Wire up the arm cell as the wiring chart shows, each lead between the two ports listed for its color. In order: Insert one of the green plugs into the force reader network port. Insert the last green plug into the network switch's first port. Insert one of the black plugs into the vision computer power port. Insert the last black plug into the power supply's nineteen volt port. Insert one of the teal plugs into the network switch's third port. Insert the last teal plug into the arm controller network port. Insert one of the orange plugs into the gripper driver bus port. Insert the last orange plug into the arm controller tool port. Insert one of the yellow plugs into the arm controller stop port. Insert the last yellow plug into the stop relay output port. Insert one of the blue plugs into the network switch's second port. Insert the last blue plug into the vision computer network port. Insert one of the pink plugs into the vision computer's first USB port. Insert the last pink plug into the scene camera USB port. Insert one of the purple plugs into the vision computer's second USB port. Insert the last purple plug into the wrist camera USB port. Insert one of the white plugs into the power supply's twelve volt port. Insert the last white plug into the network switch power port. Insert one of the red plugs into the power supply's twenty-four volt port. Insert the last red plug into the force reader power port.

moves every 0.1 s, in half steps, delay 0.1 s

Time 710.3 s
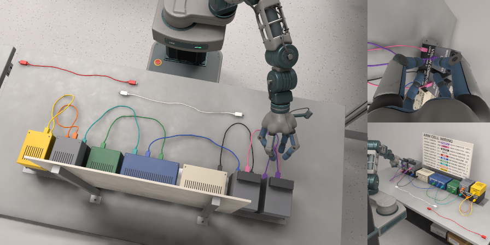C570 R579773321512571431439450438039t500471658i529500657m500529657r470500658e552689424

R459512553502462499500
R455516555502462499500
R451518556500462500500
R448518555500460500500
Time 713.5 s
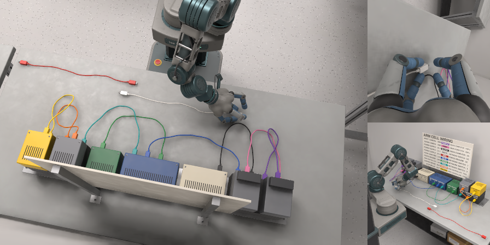C570 R555803366571570492541449424038t500472657i529500657m500529658r472500657e510699405

Rt500504500i495500500m500495500r504500500
hold
Rt500504500i495500500m500495500r504500500
Rt500504500i495500500m500495500r504500500
Rt500499500i499500500m500499500r500500501
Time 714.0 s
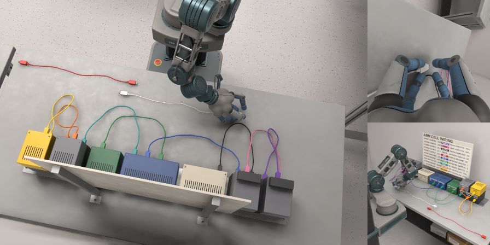C570 R555803366571570492541450424029t500476657i524500657m500524658r476500657e510699405

Rt500509496i485500493m500485493r515500493
Rt500519490i472500483m500472483r529500483
Rt500525485i465500475m500465475r536500475
Ri476500482m500476482
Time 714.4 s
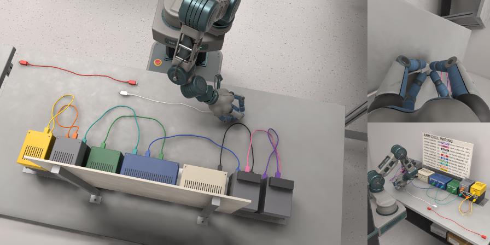C570 R555803366571570492541450424011t500479656i509500651m500509651r480500656e510699405

Rt500522487i479500484m500478484r533500477
hold
hold
R500484500500506500500
R499466498500514500500
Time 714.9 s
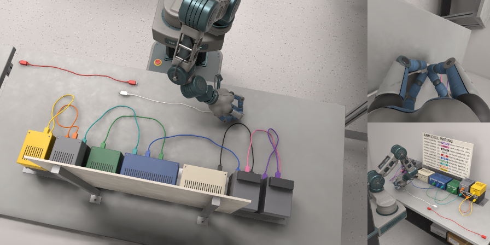C570 R555803366571570491540450423010t500480655i509500650m500509650r481500655e511698406

R497448495500522500500
R493436490500528500500
R487426485500534500500
R484424480500538500500
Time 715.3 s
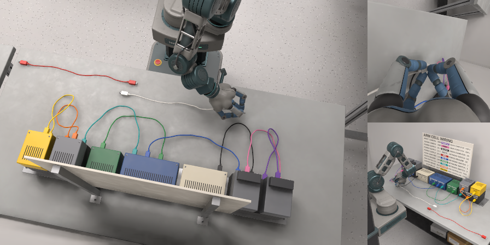C570 R554791364568570479526450417010t500480655i509500650m500509650r481500655e515688417

R480426475500538500500
R478432469500538500500
R477438467500538500500
R475446464500538500500
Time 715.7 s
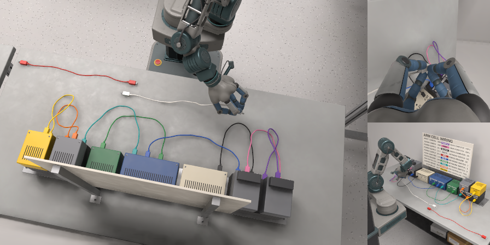C570 R549775358559570460501450413010t500480655i509500650m500509650r481500655e523680430

R471456462500538500500
R469464458498538501500
R468476457498538501500
R468490457501538502500
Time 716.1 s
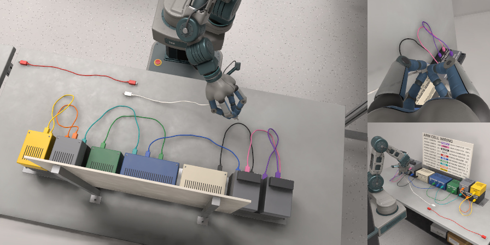C570 R542766349545570445476450417010t500480655i509500650m500509650r481500655e528678437

R466506455501538502500
R468520457498538501500
R467534460498540501500
R468544461501540502500e509514474
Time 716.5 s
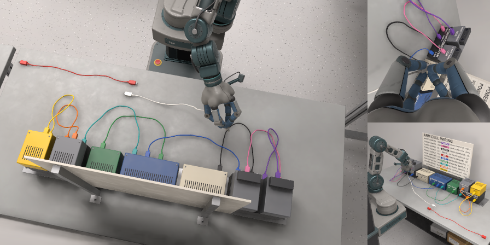C570 R535768339527571435454450427010t500480655i509500650m500509650r481500655e529678434

R472554463501540502500e509522464
R473562465501540502500e510526452
R475568464499538503500e514528446
R477570463498538501500
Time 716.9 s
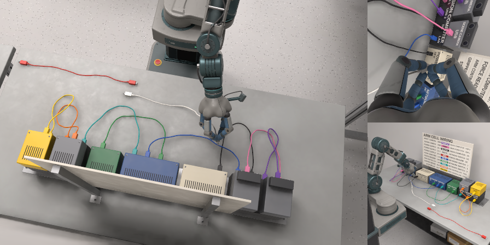C570 R528780330507572430435451443010t500480655i509500650m500509650r481500655e531684424

R480564460500536500500
R480554458501534502500
R483540458501528502500
R488528465501520502500
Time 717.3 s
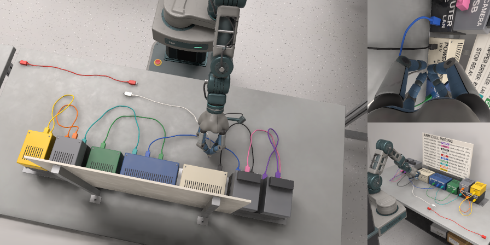C570 R523793321489572431422451461010t500480655i509500650m500509650r481500655e535692412

R492514478498512501500
R497504492498504501500
hold
hold
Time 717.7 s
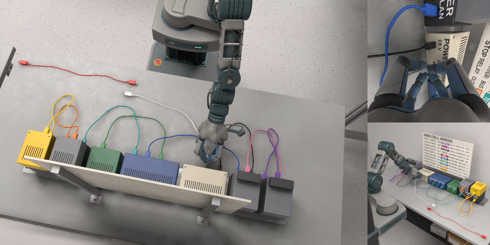C570 R522795317484571432420450467010t500480655i509500650m500509650r481500655e536694409

R500502493
R500502486503498501500
R497502485
R496502488t500521488r533499476
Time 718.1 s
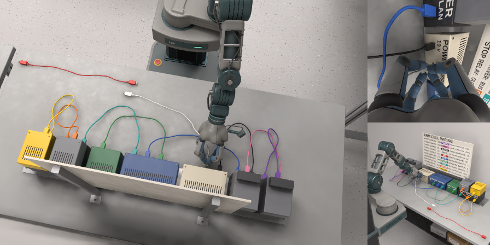C570 R522795315484572432420450466010t500480655i509500650m500509650r481500655e535695407

R498500490r533499476
R499500491r533499476
R499500491r533499477
R497500492
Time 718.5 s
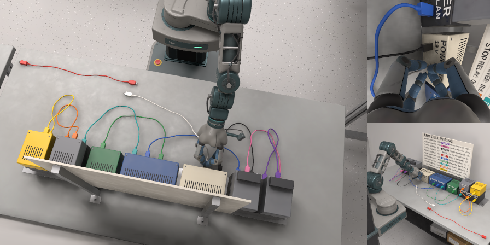C570 R521796313484572433420450466010t500480655i509500650m500509650r481500655e535695406

R497500492
Rr533499477
Rr533499477
Rr533499477
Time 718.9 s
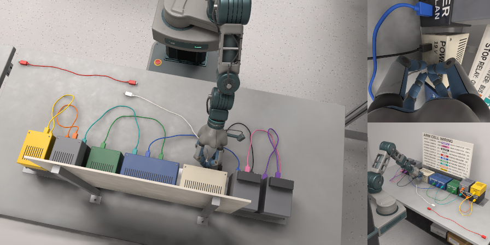C570 R521796313484572433420450465010t500480655i509500650m500509650r481500655e535695405

R498500494r533499477
R496500488r533499477
R495502482r533499476
R494502477r533499476
R495502475r533498477
R494502477497500499500r533498477
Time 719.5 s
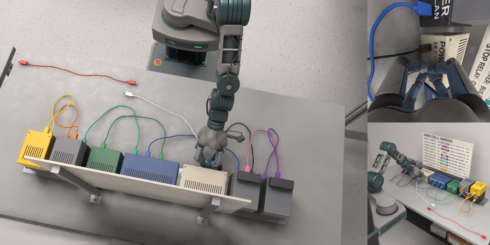C570 R521796311484573433420451465010t500480655i509500650m500509650r481500655e535696404

R497500485
R498500489
R499500496
R501500502
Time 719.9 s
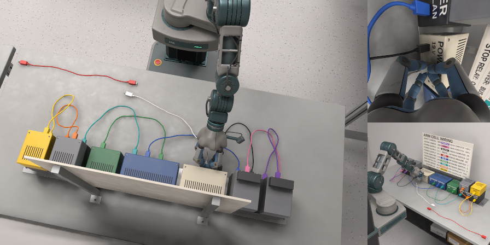C570 R521796311485573433420451465010t500480655i509500650m500509650r481500655e534696404

R501500504
R501500504
hold
hold
